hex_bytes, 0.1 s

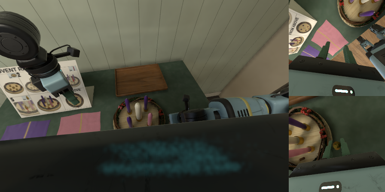R 158 530 251, -10 86 49, 98 0 19, 23. L -258 314 223, 0 100 0, 65 0 -76, 44. Base. Head -6 54. Camera 627, 0 81 58, 100 0 0

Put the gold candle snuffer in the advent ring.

7A075F7C8800800800FFF80080080080080080099B800800800800800
